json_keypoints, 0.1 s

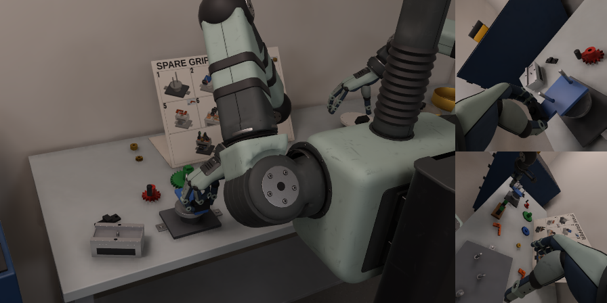R 431 -281 1018, 0 0 -100, 43 90 0, 81, tips 13 -10 103, 18 89 104, 3 90 105, -11 90 102. L 338 192 913, 3 1 -100, 1 -100 -1, 33, tips 12 -15 104, 19 -61 105, 5 -61 105, -8 -36 47. Base. Camera -393 536 1520, 76 -42 -51, -45 -89 6
{"right": {"points": [430.8, -281.2, 1138.3, 409.7, -326.9, 1018.3, 452.7, -236.0, 1018.2], "thumb": [12.5, -10.4, 103.3], "index": [17.7, 89.0, 104.3], "middle": [3.3, 89.6, 105.3], "ring": [-10.5, 89.9, 102.2]}, "left": {"points": [334.2, 190.8, 1033.0, 338.1, 165.5, 912.8, 337.4, 218.3, 913.3], "thumb": [12.4, -15.4, 104.4], "index": [19.5, -60.8, 105.0], "middle": [5.1, -61.0, 105.3], "ring": [-8.2, -36.0, 46.9]}, "base": [0.0, 0.0, 0.000]}

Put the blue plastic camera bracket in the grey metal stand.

{"right": {"points": [430.6, -280.9, 1138.5, 409.5, -326.8, 1018.6, 452.5, -235.8, 1018.5]}, "left": {"points": [334.0, 190.8, 1016.6, 338.1, 172.7, 896.5, 337.6, 211.0, 896.9], "thumb": [15.0, -34.5, 100.4], "index": [18.6, -51.6, 103.0], "middle": [5.4, -51.7, 101.9], "ring": [-8.2, -36.0, 46.8]}, "base": [0.1, 0.0, 0.000]}
